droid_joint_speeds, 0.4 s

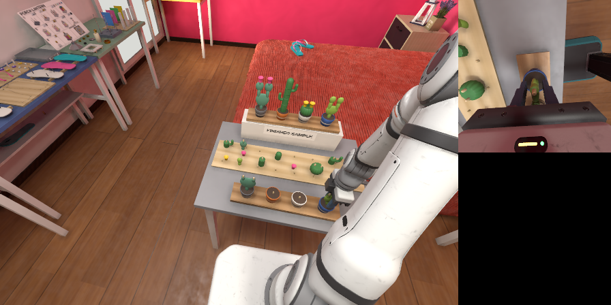R joints 24 25 136 -1 18 -110, 387 -145 79, 0 0 -100, -100 6 0, 32. Torso joints 505. Base. Camera -1 162 752, 63 10 -77, 16 -99 0

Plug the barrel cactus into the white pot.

[0.01, -0.14, -0.01, 0.01, 0.15, -0.01, 0.71, 0.000, 0.000, 0.000, 0.000]
